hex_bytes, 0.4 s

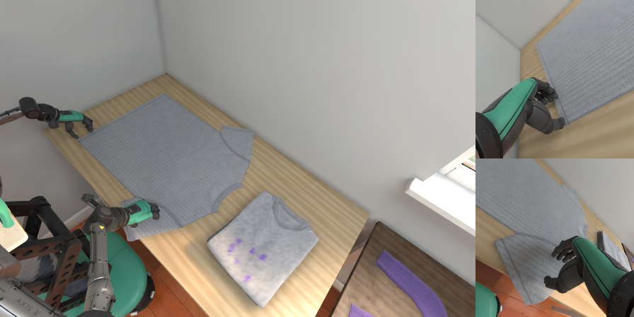R -250 845 343, 1 100 0, 64 0 77, 45, tips 15 17 124, 21 77 125, 4 77 125, -12 78 122, -28 80 109. L -600 851 731, 1 100 -2, -64 0 -77, 44, tips 15 -17 124, 21 -76 126, 4 -77 125, -12 -77 122, -28 -79 109. Base. Camera 887, 9 79 60, 99 -11 0

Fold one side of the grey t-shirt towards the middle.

80380F84D80080080086C8008008008008008008008008008008008008008008007FE7EE8438008008008BC800800800800800800800800800800800800800800800800800800
